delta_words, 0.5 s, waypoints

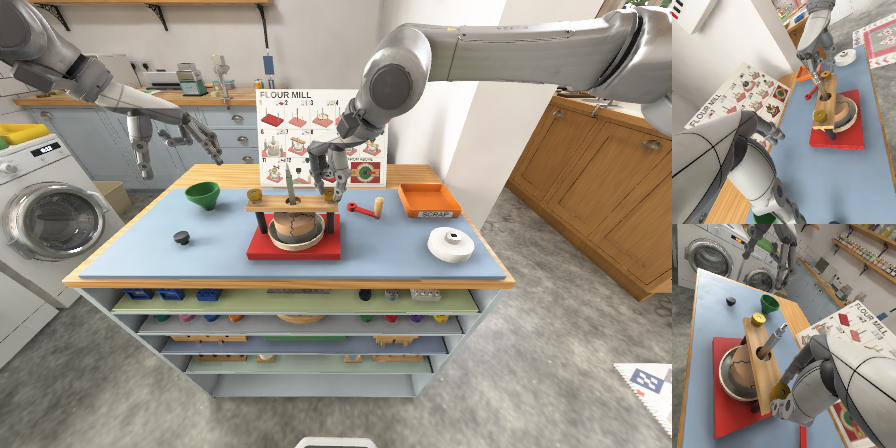R -13 239 396, 1 100 0, -73 1 68, 13, tips 15 31 134, 16 70 135, 7 49 68, -11 47 60. L -299 191 414, 0 100 1, -77 1 -63, 104, tips 9 10 133, 25 -112 135, 7 -113 135, -11 -43 71. Camera 384, 0 63 77, 100 0 0

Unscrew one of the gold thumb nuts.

R near 1 tipaway 0 close 5t500502499i500500500m500500500r500500500 L away 1 close 1t500500500m500500500r499500500
